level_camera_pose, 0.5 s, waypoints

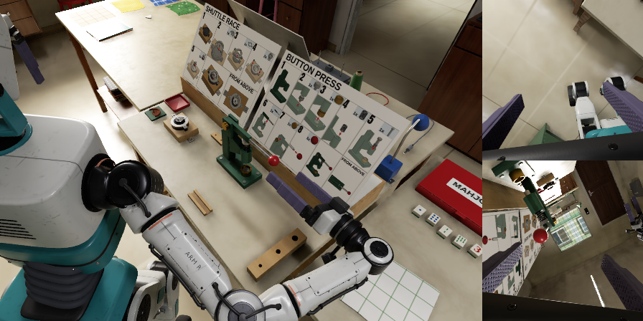R 116 605 472, -61 0 79, -63 -60 -49, 128. L -632 490 742, 0 100 0, 99 0 -12, 128. Base. Camera 833, 0 75 66, 100 0 0
R529651368439500579437440451128 L342623436500600500599500488128 B500500500

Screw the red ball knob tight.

done
